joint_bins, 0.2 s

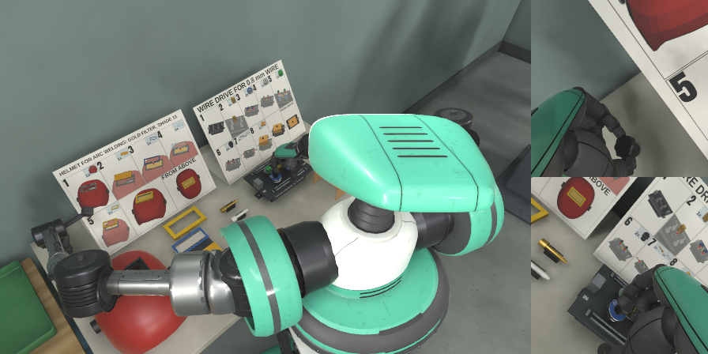R joints 79 46 -92 116 48 -59 53, 459 -53 153, 0 1 -100, 89 45 0, 32, tips 15 14 124, 15 79 125, 6 44 74, -10 40 66, -21 39 59. L joints 77 69 -107 55 95 -26 12, 517 624 56, 0 0 -100, -92 -38 0, 11, tips 15 -28 124, 15 -64 125, 7 -44 64, -9 -41 57, -21 -40 52. Torso joints 365. Base. Camera -287 313 1032, 63 -26 -73, -38 -93 0

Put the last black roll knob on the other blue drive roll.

128 128 128 128 128 128 128 86 128 128 128 128 128 128 128 128 128 128 128 128 128 128 128 155 160 126 186 70 103 183 0 128 128 128 128 128 128 128 128 128 127 127 128 128 128 128 128 128 128 128
